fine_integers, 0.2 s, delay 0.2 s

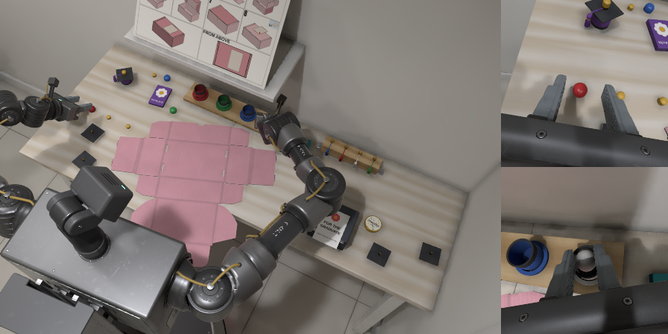R 745 -172 845, 69 17 -71, 24 -97 0, 24. L 544 449 848, 76 -12 -64, -16 -99 0, 46. Camera -146 -412 2138, 46 16 -87, 38 -93 3
74499,-17157,84464,-27987,-3381,-11629,2413,54435,44914,84840,27792,-2270,12987,4594

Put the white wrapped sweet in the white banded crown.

74522,-17159,84319,-27989,-3382,-11626,3913,54455,44892,84833,27796,-2272,12982,4594
